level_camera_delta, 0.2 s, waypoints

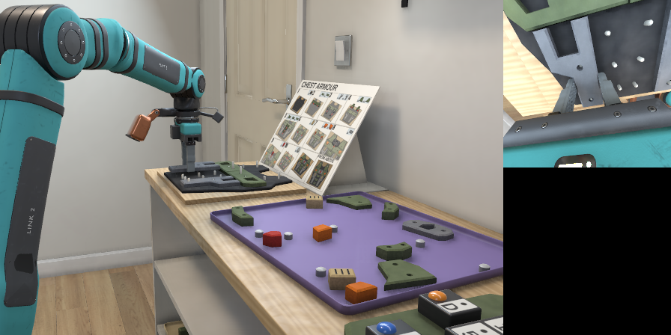R -173 290 1396, 0 100 -1, 36 -1 -93, 39. Base. Camera 333, 0 21 98, 100 0 0

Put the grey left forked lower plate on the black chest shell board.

R500507501500500500490 B500500500
